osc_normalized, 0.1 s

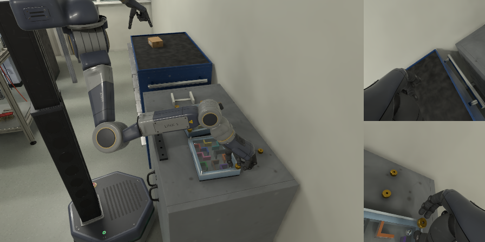R 430 -576 50, -1 0 -100, 82 -58 -1, 31, tips 15 24 124, 24 69 125, 7 69 126, -10 40 66, -21 40 59. L 402 291 302, 0 0 -100, -99 12 0, 71, tips 15 12 123, 15 -104 124, 6 -44 74, -10 -41 66, -21 -39 60. Base. Camera 17 -979 643, 36 72 -60, 90 -45 0

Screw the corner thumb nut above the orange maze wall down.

[0.000, 0.000, 0.000, 0.002, -0.010, 0.278, 0.37, 0.000, 0.000, 0.000, 0.000, 0.000, 0.000, 0.000, 0.000, 0.000, 0.000, 0.000, 0.000, 0.000, 0.000, 0.000, 0.000, 0.000, 0.000, 0.000, 0.000, 0.000, -0.48, 0.000, 0.000, 0.000, 0.000, 0.000, 0.000, 0.000, 0.000, 0.000, 0.000, 0.000, 0.000, 0.000, 0.000, 0.000, 0.000, 0.000, 0.000]
